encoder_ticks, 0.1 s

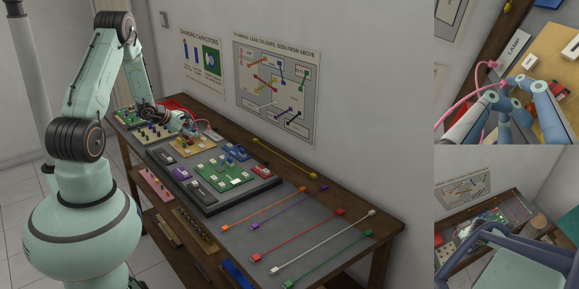R joints -43 44 118 60 -42 154, 491 285 60, 76 -4 -65, -65 -7 -76, 18, tips 0 28 93, 13 2 145, -10 -1 143. Torso joints 320. Base. Camera -118 -954 758, 43 76 -49, 84 -53 -8
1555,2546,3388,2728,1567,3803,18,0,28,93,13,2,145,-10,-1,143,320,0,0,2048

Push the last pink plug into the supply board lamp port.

1556,2558,3386,2721,1558,3810,2,0,29,101,0,1,140,1,0,139,319,0,0,2048
